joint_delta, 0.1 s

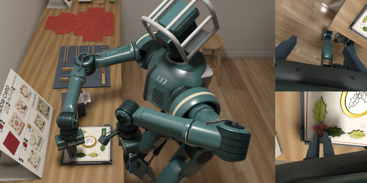R joints 84 5 -100 71 -92 79 -27, 489 28 42, -1 -1 -100, -100 -7 1, 10. L joints -18 124 34 128 -57 80 -130, 323 263 259, 0 0 -100, 0 -100 0, 110. Torso joints 368. Base. Camera 527 853 1084, -28 -71 -65, -94 33 4

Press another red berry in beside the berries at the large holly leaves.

R496499498497498496499490 B500500500
